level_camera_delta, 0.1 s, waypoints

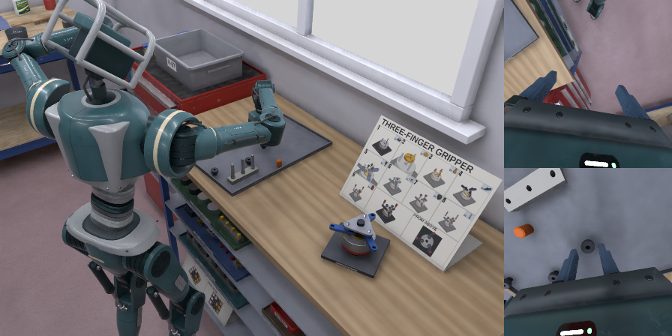R 37 971 1493, 0 100 0, 87 0 49, 38. L -494 736 1478, 0 100 0, -100 0 3, 110. Base. Camera 1023, -1 60 80, 100 1 0

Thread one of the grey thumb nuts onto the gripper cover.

R499503500500500500500 L500501500 B500500500
